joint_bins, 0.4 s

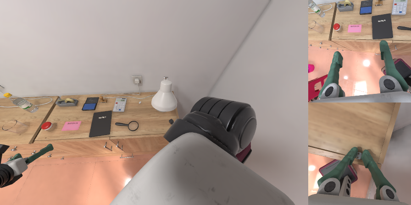R joints -36 -3 95 -23 -38 -133, 185 -350 25, 36 -33 -87, -68 -73 0, 12. L joints 20 34 96 -131 72 -18, 533 227 297, 61 -31 -73, -47 -88 -2, 100. Torso joints 939. Camera 99 -54 777, 39 -43 -81, -74 -67 0

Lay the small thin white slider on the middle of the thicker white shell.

145 140 138 144 103 118 31 128 128 127 128 128 128 255 128
